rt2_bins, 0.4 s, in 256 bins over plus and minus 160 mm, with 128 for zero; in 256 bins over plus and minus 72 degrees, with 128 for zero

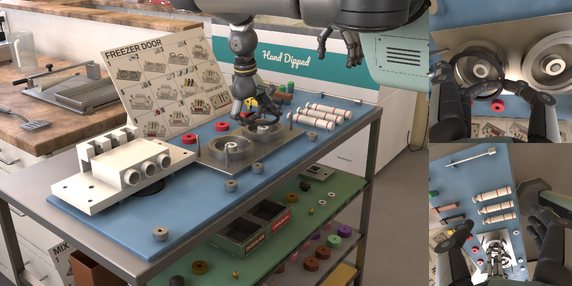R 402 -328 205, 0 0 -100, -98 18 0, 100, tips 0 -59 145, 23 58 146, 0 58 146, -23 57 147. L 500 -32 72, -2 -10 -99, 18 98 -11, 0, tips 0 13 129, 23 -92 138, 0 -5 131, -23 -92 138. Base. Camera -231 934 566, 61 -68 -42, -75 -66 -4

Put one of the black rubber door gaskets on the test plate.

0 128 128 128 128 128 128 52 128 128 128 128 128 128 128 128 128 128 128 128 127 129 126 128 128 128 255 128 128 128 128 128 128 128 128 128 128 128 128 128 128 128
